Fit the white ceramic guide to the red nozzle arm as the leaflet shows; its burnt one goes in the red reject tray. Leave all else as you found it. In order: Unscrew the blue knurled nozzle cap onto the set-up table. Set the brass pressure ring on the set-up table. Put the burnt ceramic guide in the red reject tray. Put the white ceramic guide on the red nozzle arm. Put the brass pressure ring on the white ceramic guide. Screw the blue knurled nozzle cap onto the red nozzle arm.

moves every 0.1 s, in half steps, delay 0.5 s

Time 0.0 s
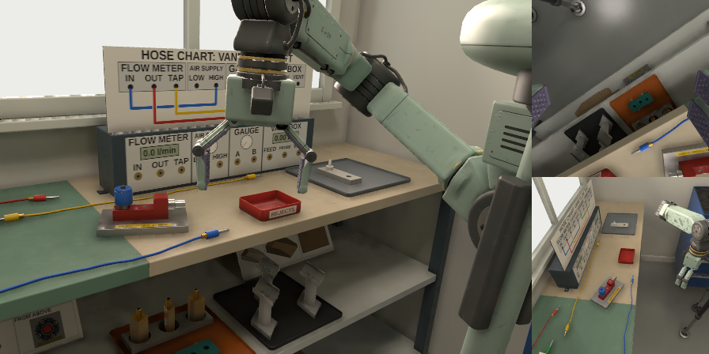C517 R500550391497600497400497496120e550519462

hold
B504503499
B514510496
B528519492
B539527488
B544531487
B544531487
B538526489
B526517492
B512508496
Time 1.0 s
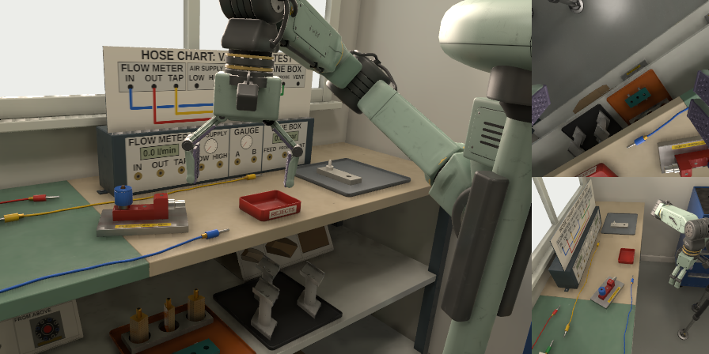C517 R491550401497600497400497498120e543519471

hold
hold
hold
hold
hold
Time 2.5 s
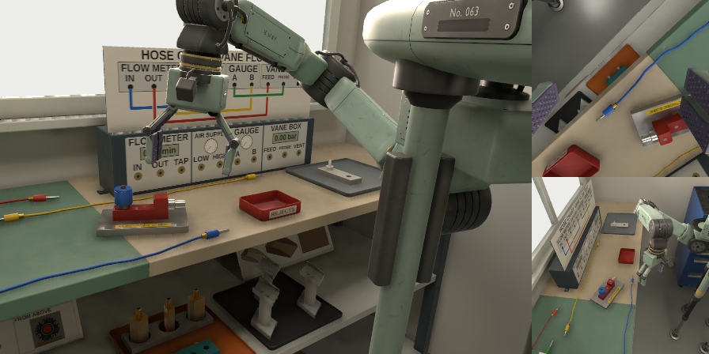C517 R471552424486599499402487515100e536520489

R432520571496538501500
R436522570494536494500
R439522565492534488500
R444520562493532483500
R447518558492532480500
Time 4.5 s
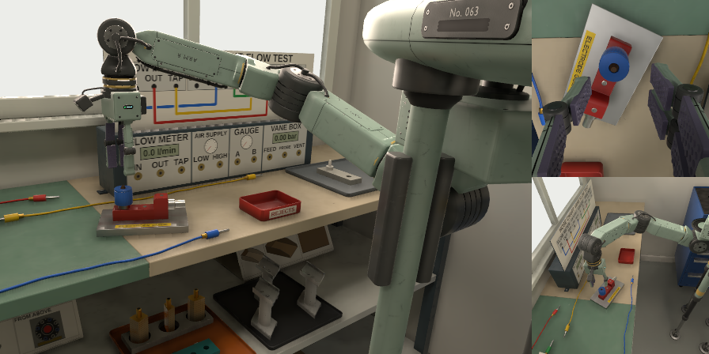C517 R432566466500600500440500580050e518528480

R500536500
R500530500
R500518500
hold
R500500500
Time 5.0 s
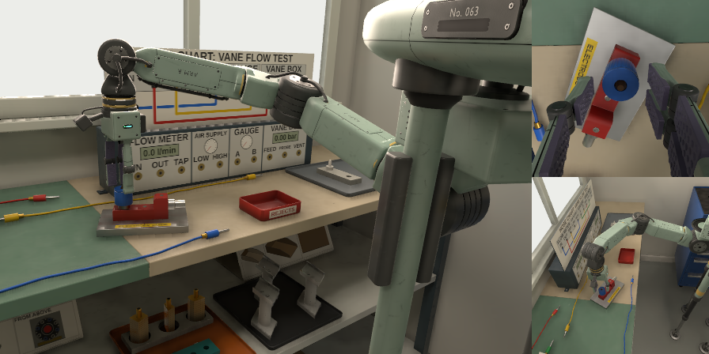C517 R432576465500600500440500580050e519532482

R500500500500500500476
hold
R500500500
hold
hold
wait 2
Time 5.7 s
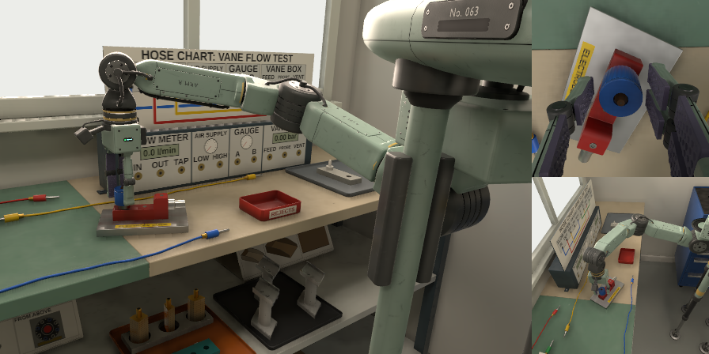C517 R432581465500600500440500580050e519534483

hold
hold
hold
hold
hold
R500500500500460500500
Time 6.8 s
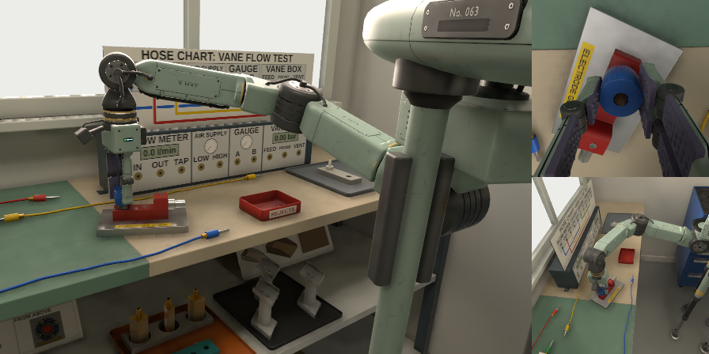C517 R432580465500600500438500579034e519534483

R500498500500402500500
R500498500500400500500
R500498500500398500500
R500498500500398500500
R500498500500400500500
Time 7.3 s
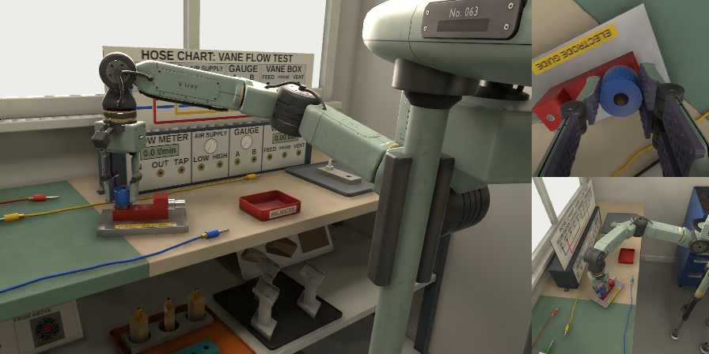C517 R432580465500600500400500502034e518537484

R500498500500402500500
R499498498500398500500
R499498498500406500500
R500498500500440500500
R500498500500484500510
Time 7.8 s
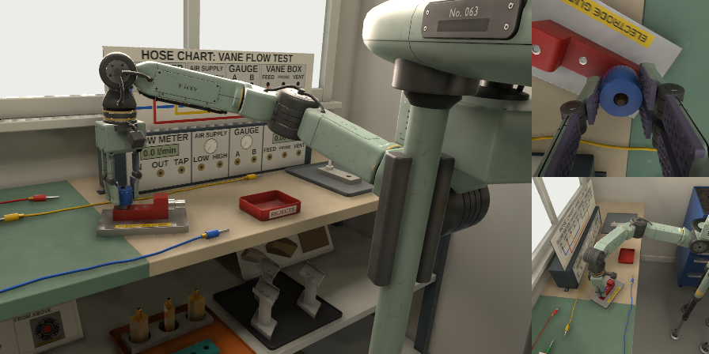C517 R432580465500600500437500422034e518539484

R500498500500542500509
R500500500500588500500
R500502500500612500500e500500500
R502500499500614500500
R502500499500614500500
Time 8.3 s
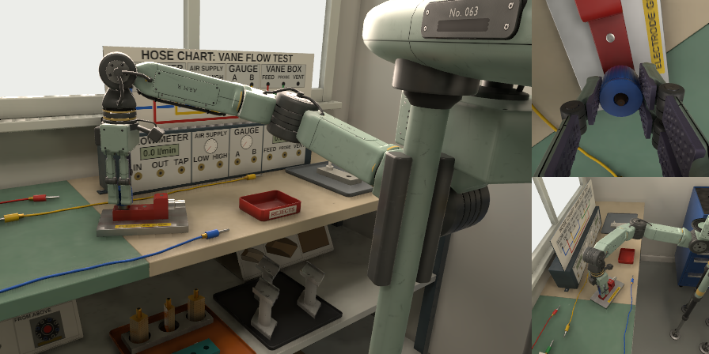C517 R432580465500600500503500400034e517540484

R500500500500614500500
R500502500500614500500
R498500501500616500500
R500498500500614500500
R500500500500614500500
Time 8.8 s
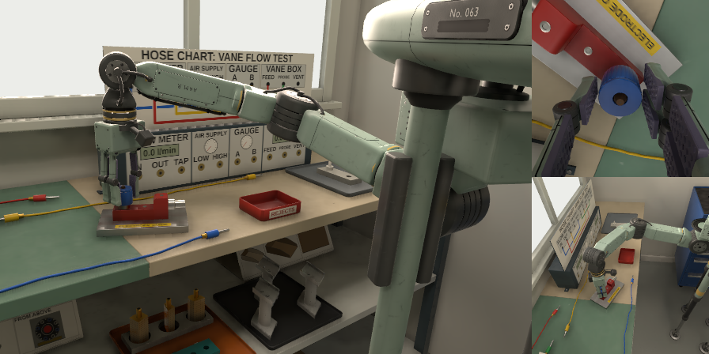C517 R432580465500600500429500430043e518539484

R500500500500616500500
R500500500500614500500
R500500500500614500500
R500500500501616502500
R500500500501614502500
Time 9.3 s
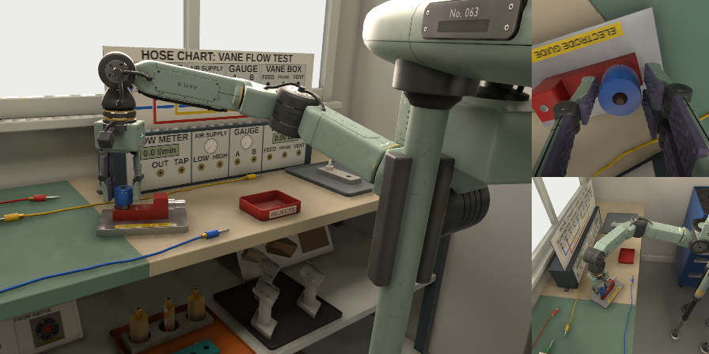C517 R432580465500600500404500526043e518536483

R500500500500616500500
R500498500500616500500
R500500500500616500500
R500500500500612500500
R500500500500616500500
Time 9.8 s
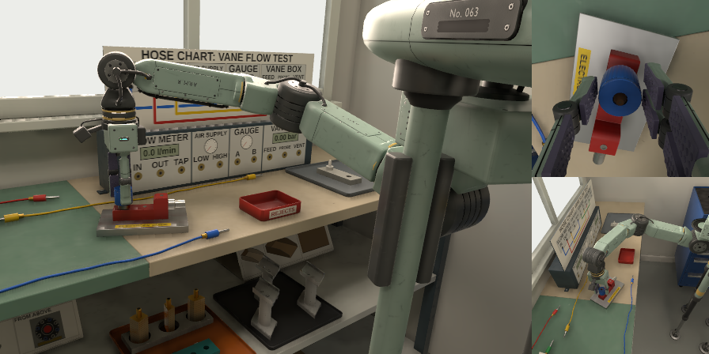C517 R432580465500600501474500596043e519533483

R500500500501614502500
R500500500501614502500
R500498500500616500500
R500500500498616501500
R500500500500616500500e501502502
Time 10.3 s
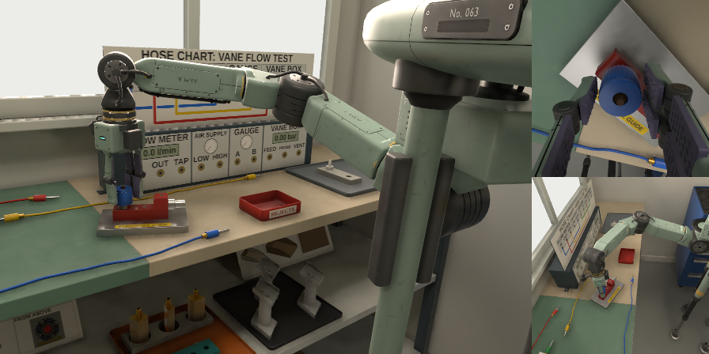C517 R432580465500600500570500571043e520529481

R500500500500608500487e497512505
R500500500500568500500
R500500500500518500500
R500500500500458500500
R500500500500410500500
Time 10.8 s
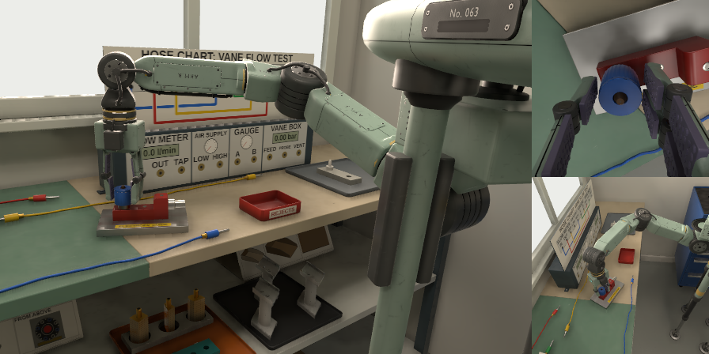C517 R432580465500600500597500475043e520525481

R500500500500390500500
R500500500500384500500
R500500500500384500500
R500500500500384500500
R500500500500386500500
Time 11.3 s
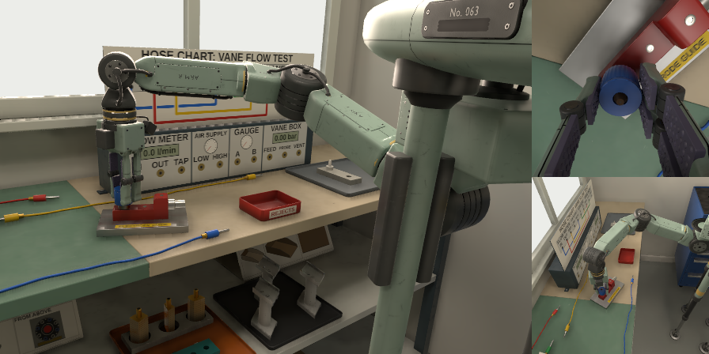C517 R432580465500600500591500457034e520527481

R500500500500388500500
R500500500500386500500
R500500500500386500500
R500500500500386500500
R500500500500386500500
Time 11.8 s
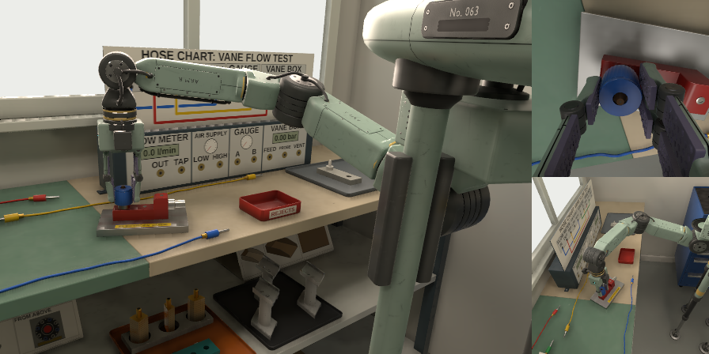C517 R432580465500600500582500557034e519532483

R500500500500384500500
R500500500500384500500
R500500500500386500500
R500500500500384500500
R500500500500384500500
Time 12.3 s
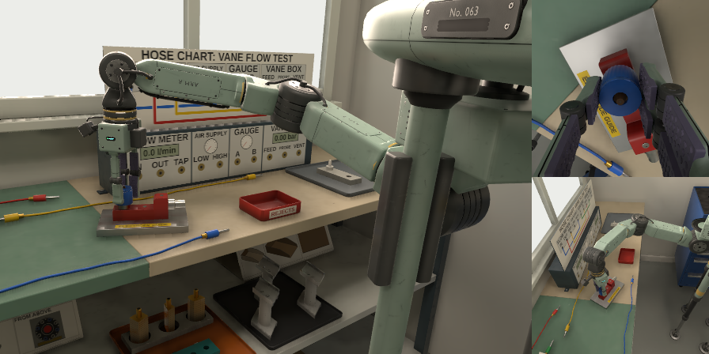C517 R432580465500600500494500600034e519535483

R500500500500384500500
R500500500500384500500
R500500500500386500500
R500500500500384500500
R500500500500386500500e502494499
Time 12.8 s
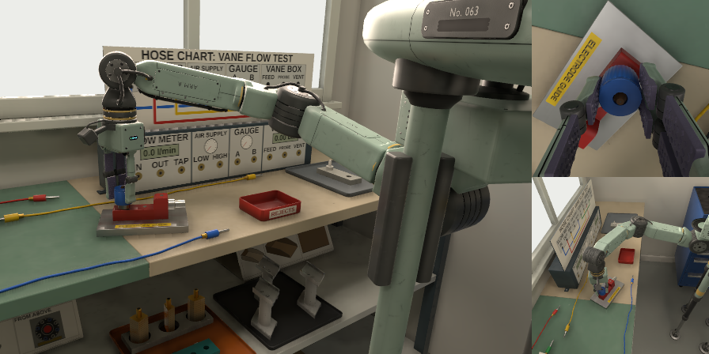C517 R432580465500600500411500545034e518537484

R500500500500384500500
R500500500500386500500
R500498500500386500500
R500498500500394500500
R500498500500430500500
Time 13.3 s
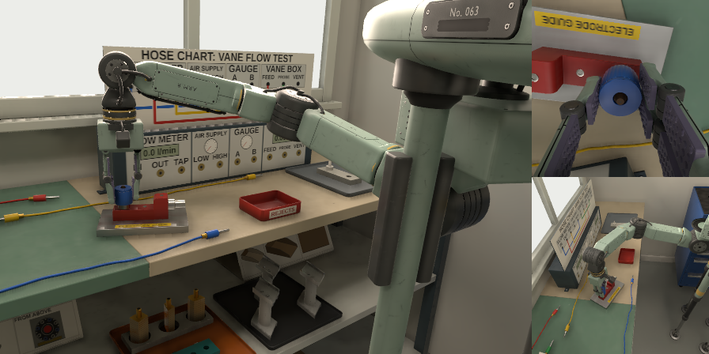C517 R432580465500600500416500445034e518538484

hold
R500500500500496500500
hold
R500500500500508500510
R500500500500546500509
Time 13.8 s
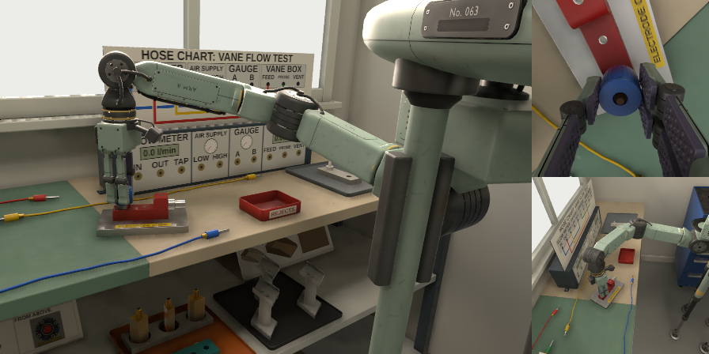C517 R432580465500600500499500400034e517539484

R500500500500586500500
R500498500500610500500
R502500499500614500500
R502500499500614500500
R500500500500614500500
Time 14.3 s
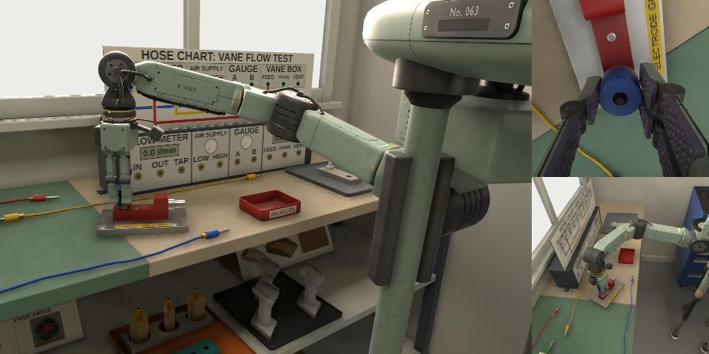C517 R432580465500600500499500400037e517539484

R498500501500614500500
R500500500500616500500
R500500500500614500500
R500500500501614502500
R500500500501612502500
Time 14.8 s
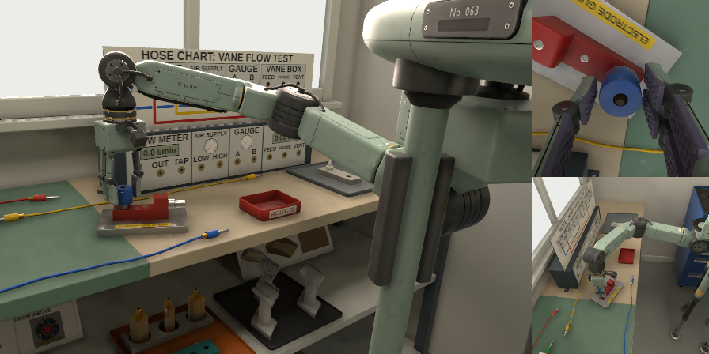C517 R432580464500600500416500446043e518537483

R500498500500614500500
R500500500498616501500
R500500500500614500500
R501500502500614500500
R500500500500614500500
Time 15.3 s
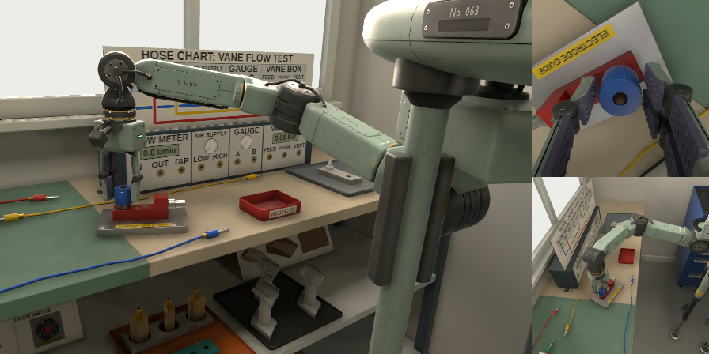C517 R432580464500600500411500546043e519534483

R500500500500614500500
R500500500500614500500
R500500500500614500500
R500500500500616500500
R500498500500616500500e503490497
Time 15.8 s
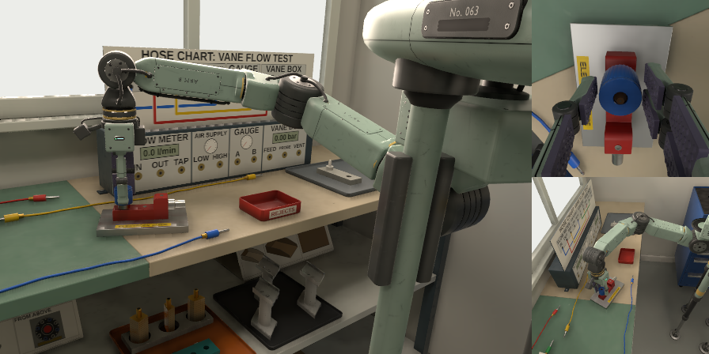C517 R432580465500600500494500600043e519530482

R500500500500616500500e502498499
R500500500500614500500
R500500500500614500500e501494497
R500498500500614500500e501504502
R500500500500608500487
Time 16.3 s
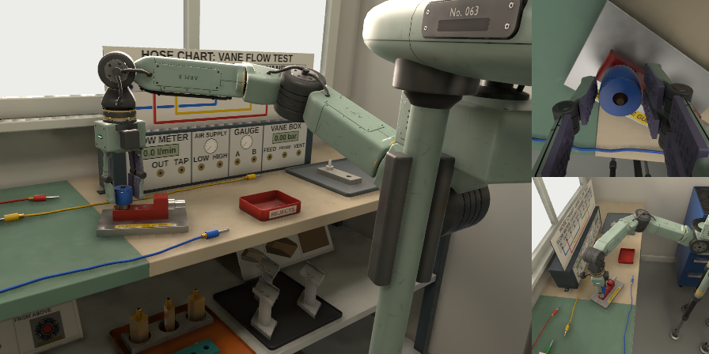C517 R432580465500600500583500555043e520526481

R500502500500568500500
R499500498500518500500
R500500500500458500500
R502500499500412500500
R502500499500388500500
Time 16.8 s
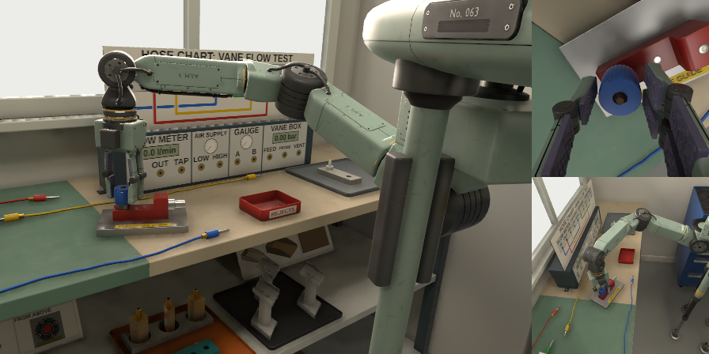C517 R432580465500600500590500457043e520526481

R502500499500382500500
R502500499500384500500
R500500500500384500500
R500500500500386500500
R500500500500384500500
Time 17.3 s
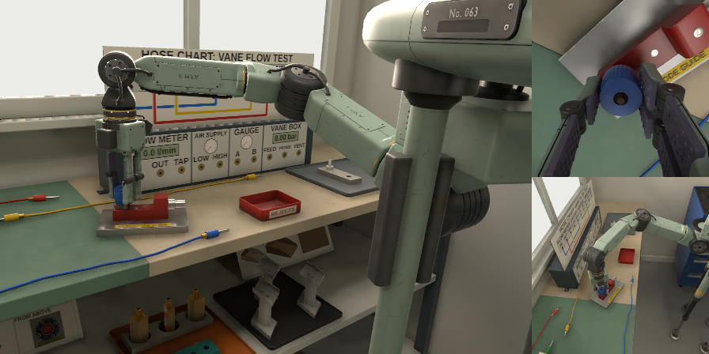C517 R431580465500600500597500476034e520527481

R500500500500384500500
R500500500500384500500
R500500500500386500500
R500498500500388500500
R500498500500384500500
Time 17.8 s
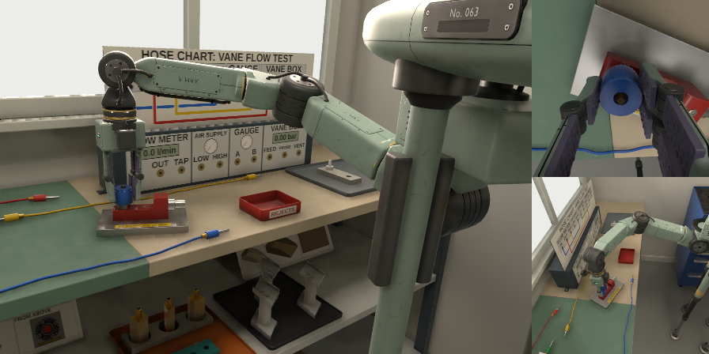C517 R432580465500600500569500572034e519532482

R500498500500386500500
R500498500500384500500
R500498500500386500500
R500498500500384500500
R500498500500384500500
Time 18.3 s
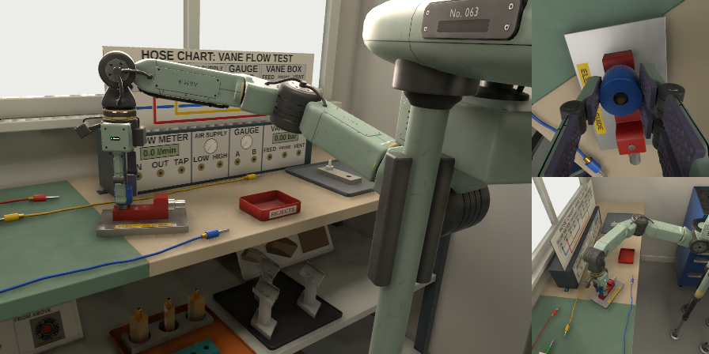C517 R432580465500600500473500596034e518535483

R500498500500386500500
R500498500500384500500
R500498500500386500500
R500498500500386500500
R500498500500384500500e502490499
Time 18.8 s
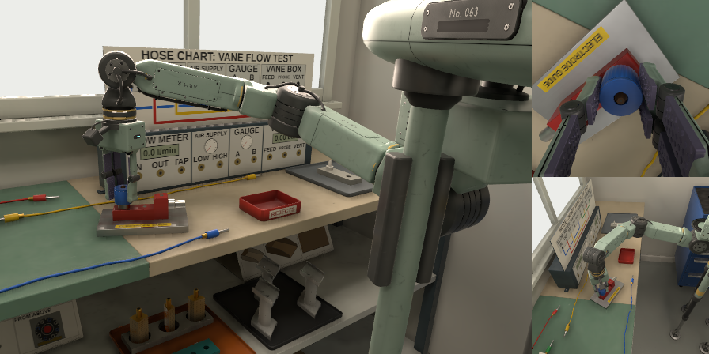C517 R432580465500600500403500525034e518537483

R499498498500388500500
R500498500500386500500
R500498500499394498500
R500498500499432498500
R499498498500474500500
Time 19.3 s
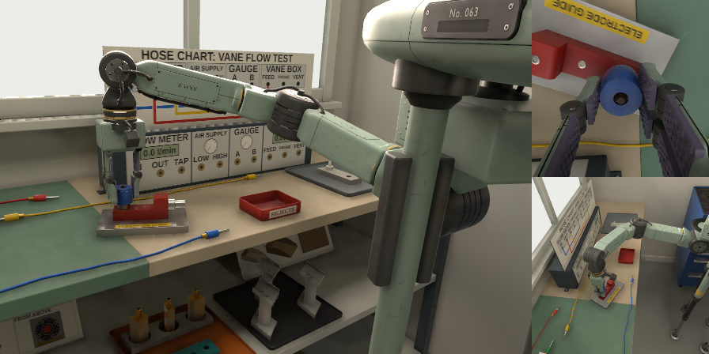C517 R432580465500600500430500429034e518538484

hold
hold
R502498499500546500510
R502498499500590500509
R500500500500612500500
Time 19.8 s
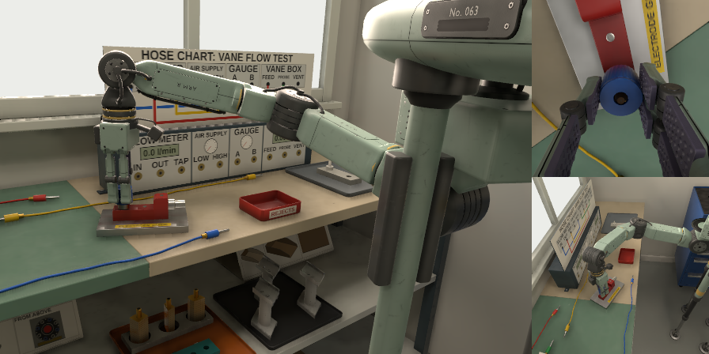C517 R432580465500600500504500400034e517539484

R500502500500616500500
R500500500500614500500
R500500500500614500500
R501500502500614500500
R500500500500616500500
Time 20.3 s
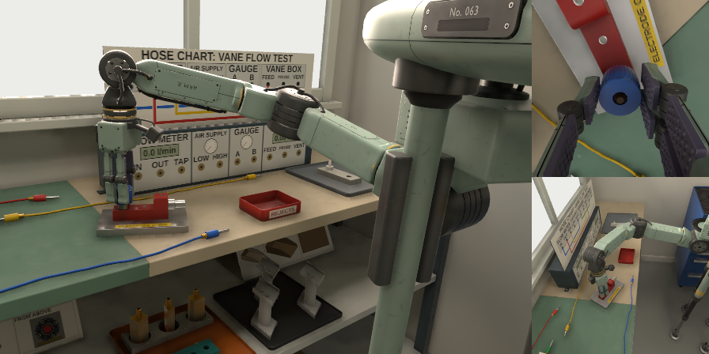C517 R432579464500600500464500407043e518537484

R500500500500614500500
R500500500500616500500
R500500500500614500500
R500500500500616500500
R500500500501616502500
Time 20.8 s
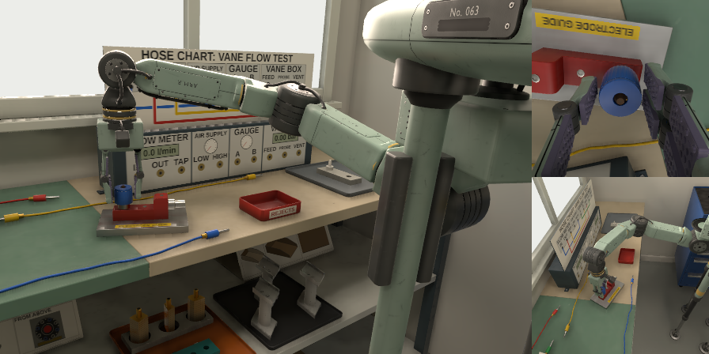C517 R432580465500600500401500484043e518535483

R500498500501614502500
R500500500500616500500
R498500501500614500500
R500500500500614500500
R500498500500614500500
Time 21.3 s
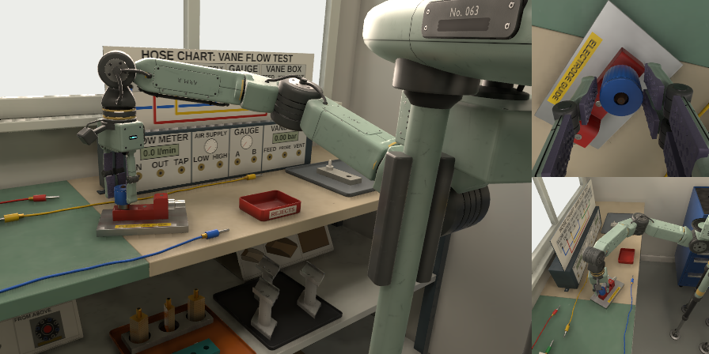C517 R432580465500600500437500577043e519531482

R500500500500614500500
R500500500501616502500
R502500499500614500500e503500501
R500498500500616500500
R498500501500614500500
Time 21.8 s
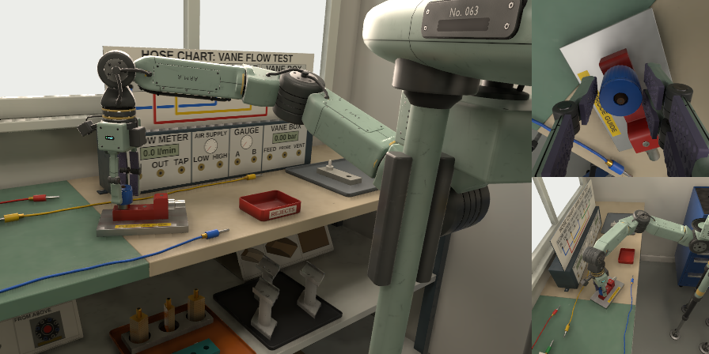C517 R432580465500600500534500594043e520527481

R500500500500616500500e501504502
R500500500500616500500
R500502500500606500487e500500500
R500498500500566500500
R500500500500516500500
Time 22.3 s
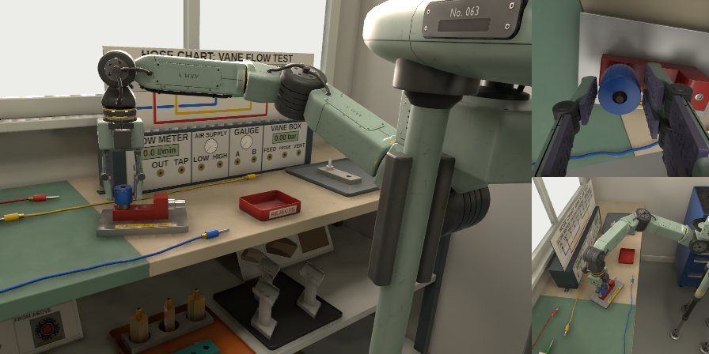C517 R432580465500600500598500517043e520525480

R501500502500458500500
R502500499500412500500
R502500499500388500500
R502500499500384500500
R502500499500384500500
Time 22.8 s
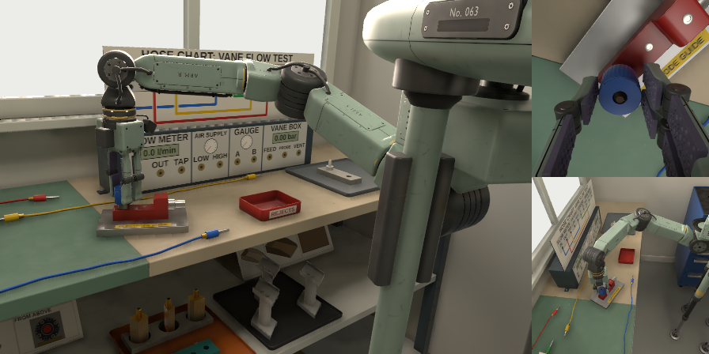C517 R431579465500600500580500440035e520525480

R502500499500386500500
R502500499500382500500
R500500500500386500500
R500500500500386500500
R501500502500384500500
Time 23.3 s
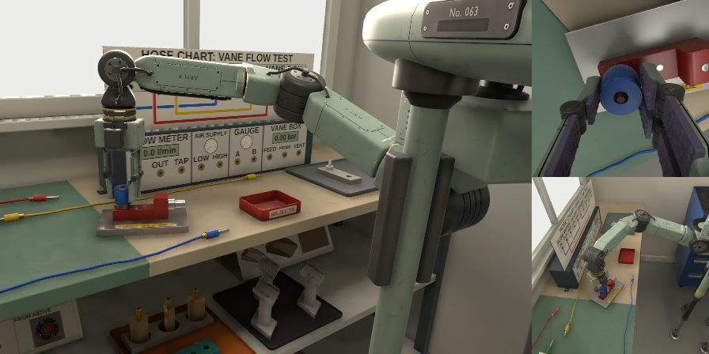C517 R431579465500600500598500518034e520529482

R501500502500384500500
R500500500500386500500
R500500500500386500500
R500500500500386500500
R500500500500386500500
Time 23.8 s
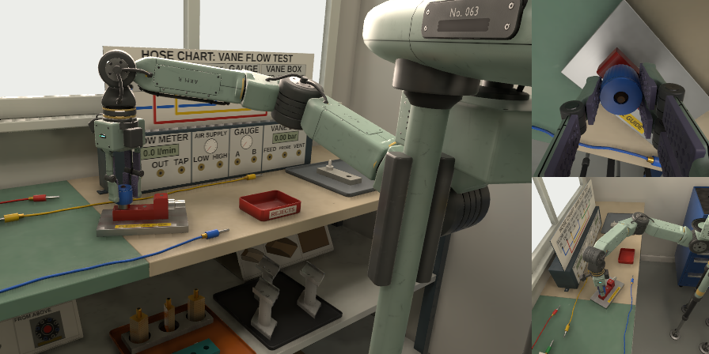C517 R432579464500600500533500594034e519533483

R500500500500384500500
R500500500500386500500
R500500500500386500500
R500500500500386500500
R500500500500386500500
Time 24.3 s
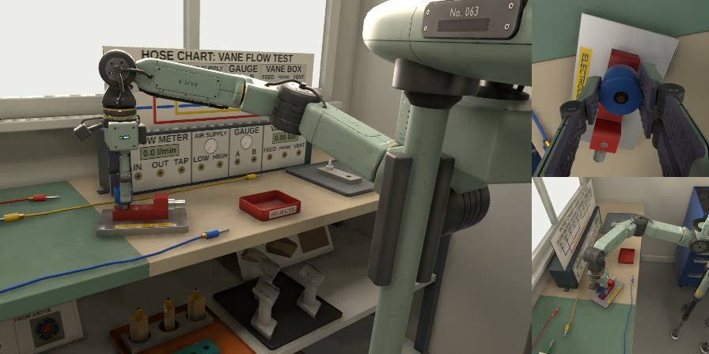C517 R432579465500600500436500577034e518536483

R500500500500386500500
R499500498500386500500
R499500498500384500500e499492498
R499500498500386500500
R500500500500388500500
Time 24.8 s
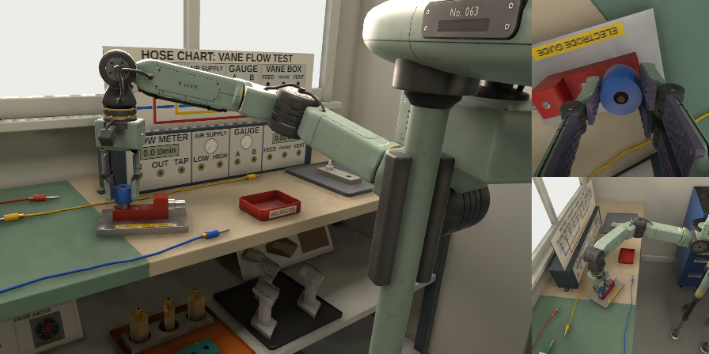C517 R432579465500600500401500483034e518538484

R500500500500394500500
R499500498500430500500
R499500498500474500500
hold
hold
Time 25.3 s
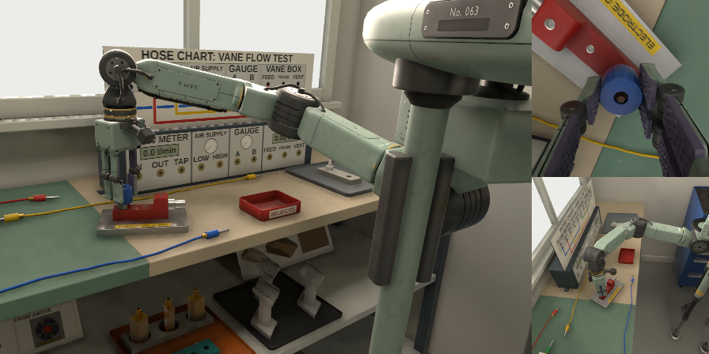C517 R432579465500600500464500407034e518538484

R502500499500544500510
R502500499500590500509
R500500500500614500500
R500500500500614500500
R498500501500616500500
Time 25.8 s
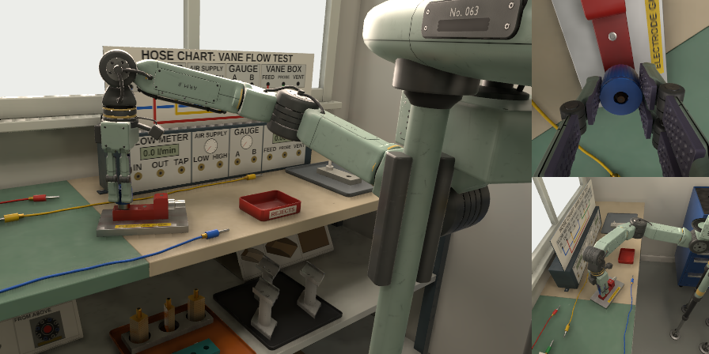C517 R432579465500600500504500400034e518539484

R500500500500614500500
R500500500500614500500
R500500500500614500500
R500500500498616501500
R500500500498616501500
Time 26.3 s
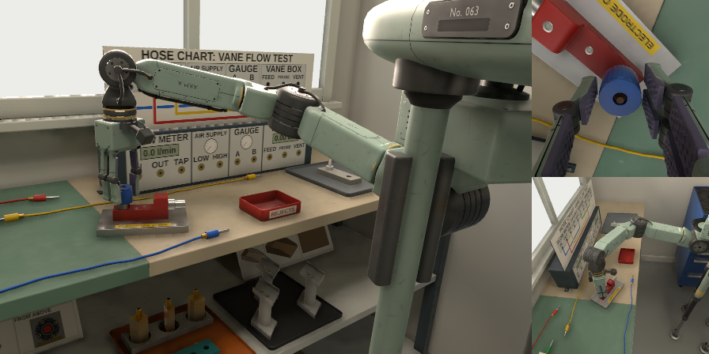C517 R432579464500600500429500430043e518536483

R501500502500616500500
R500500500500612500500
R500500500500616500500
R500498500500616500500
R500500500500614500500
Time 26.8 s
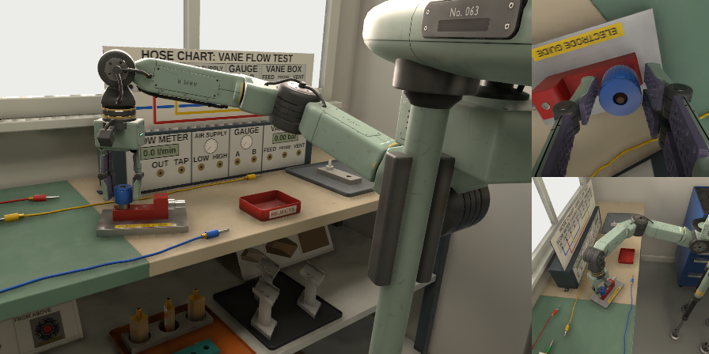C517 R432579464500600500403500526043e519534483

R500500500500614500500
R500500500500614500500
R500498500500614500500
R500500500500618500500
R500500500500618500500
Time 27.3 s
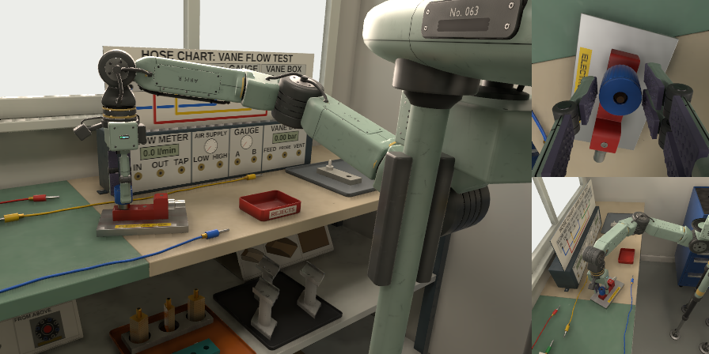C517 R432579465500600500473500596043e519530482

R500500500500616500500e502496499
R500500500500612500500
R500500500500614500500e501496497
R500500500500616500500e498504501
R500500500500616500500
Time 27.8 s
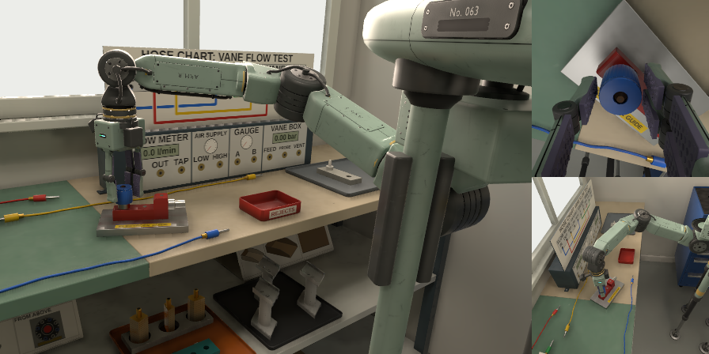C517 R432579465500600500570500571043e520526481

R500500500500606500487
R500498500500568500500
R500500500500516500500
R500500500500456500500
R502500499500410500500
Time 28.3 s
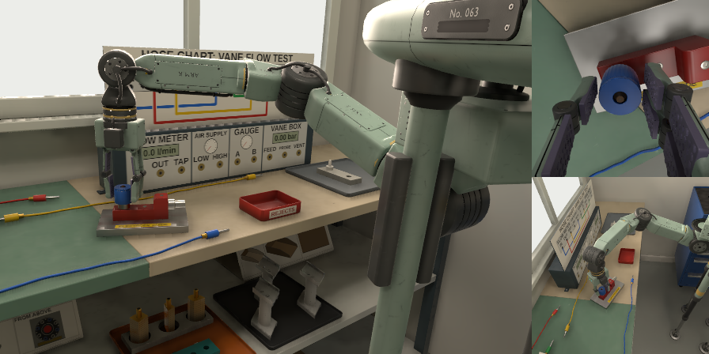C517 R432579464500600500597500475043e520525481

R502500499500388500500
R502500499500384500500
R500500500500384500500
R500500500500386500500
R500500500500382500500
